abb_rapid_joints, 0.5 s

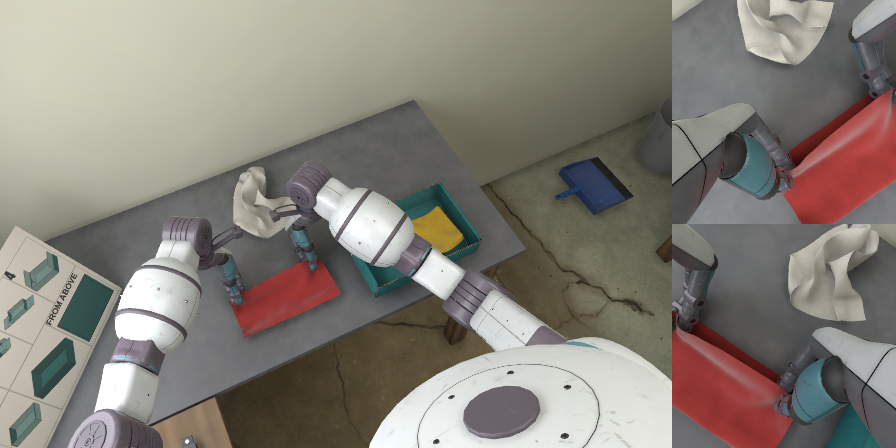R joints 60 14 -30 78 37 -105 30, 712 -87 775, -65 11 -75, 76 4 -65, 0, tips 20 48 153, 30 63 155, 6 62 155. L joints 81 28 -69 73 69 -85 31, 728 109 774, -66 1 -76, -74 18 65, 0, tips 20 -49 154, 31 -65 156, 6 -63 153. Torso joints 482. Base. Camera 112 144 2007, 46 -24 -85, -51 -86 -4
T_ROB_R: MoveAbsJ [60.0,14.3,-30.2,78.0,36.7,-105.0,30.2], vmax, fine, tool0;
T_ROB_R: g_MoveTo 0.0;
T_ROB_R: Set_thumb [20.5,48.4,153.3];
T_ROB_R: Set_index [30.0,63.2,154.8];
T_ROB_R: Set_middle [6.0,61.6,155.0];
T_ROB_L: MoveAbsJ [80.6,28.4,-69.3,73.0,69.4,-85.2,31.5], vmax, fine, tool0;
T_ROB_L: g_MoveTo 0.0;
T_ROB_L: Set_thumb [20.1,-48.9,153.6];
T_ROB_L: Set_index [30.5,-65.4,155.6];
T_ROB_L: Set_middle [6.3,-63.3,153.3];
Set_torso [481.5];
Set_base [0.0,0.0,0.0];

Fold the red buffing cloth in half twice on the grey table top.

T_ROB_R: MoveAbsJ [61.2,13.6,-30.1,75.1,37.3,-105.9,29.7], vmax, fine, tool0;
T_ROB_R: Set_thumb [21.5,47.4,152.8];
T_ROB_R: Set_index [30.1,67.9,154.4];
T_ROB_R: Set_middle [6.0,68.2,154.5];
T_ROB_L: MoveAbsJ [81.2,26.9,-69.6,70.1,70.2,-87.0,30.5], vmax, fine, tool0;
T_ROB_L: Set_thumb [21.1,-48.4,152.6];
T_ROB_L: Set_index [29.5,-68.4,154.6];
T_ROB_L: Set_middle [6.3,-69.4,154.3];
Set_base [-0.1,0.0,0.0];
